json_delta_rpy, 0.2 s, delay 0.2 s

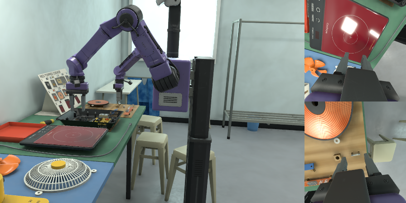R 457 -618 51, 0 0 -100, -1 -100 0, 54. L 475 211 179, 0 0 -100, -99 -16 0, 40. Base. Camera 10 1438 510, 9 -97 -22, -99 -10 4

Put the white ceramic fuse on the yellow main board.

{"right": {"position": {"x": -0.7, "y": -0.9, "z": -11.9}, "grip": 0.47}}
